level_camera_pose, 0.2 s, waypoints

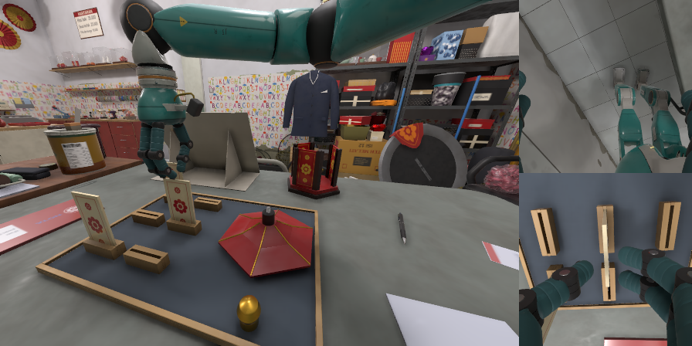R -175 111 338, 0 100 0, -28 0 -96, 21, tips 0 -19 145, 12 19 147, -12 19 146. L -396 -61 -38, 0 100 0, 70 0 72, 126, tips 0 75 145, 12 -74 147, -12 -74 147. Base. Head -46 20. Camera 271, 0 34 94, 100 0 0
R456528334500600500472500404021t500500500i500500500m500500500 L401485241500600500570500572126t500500500i500500500m500500500 B500500500 E500500

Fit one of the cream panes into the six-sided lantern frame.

R456534334500600500472500404020i500499500
